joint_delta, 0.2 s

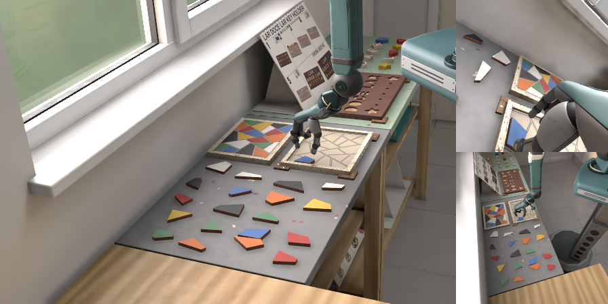R joints -31 71 111 -40 9, 461 269 58, -2 10 -99, 91 41 2, 25, tips 15 19 124, 15 75 126, 6 43 74. Torso joints 816. Base. Camera -1030 974 866, 85 -28 -44, -34 -94 -8

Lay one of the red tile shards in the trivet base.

R500498502502500499t500500500i500500500m500500500 B500500500
